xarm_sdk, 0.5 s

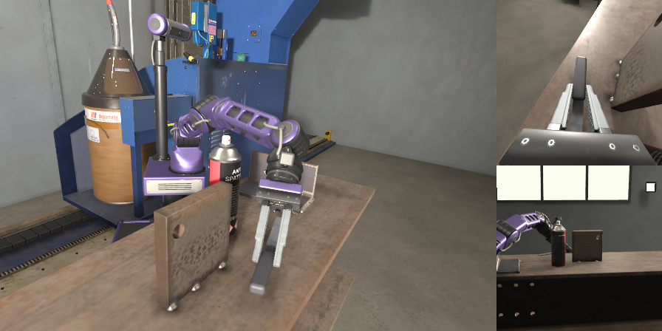R 134 -814 1040, -33 -66 -68, -90 44 0, 24. Camera -10 -1218 1349, 23 92 -33, 97 -21 7
arm.set_servo_cartesian([134.5, -813.6, 1040.0, 179.9, -47.3, -116.3])
arm.set_gripper_position(258)

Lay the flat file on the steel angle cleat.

arm.set_servo_cartesian([171.2, -732.6, 1104.8, 179.9, -47.0, -95.0])
arm.set_gripper_position(155)
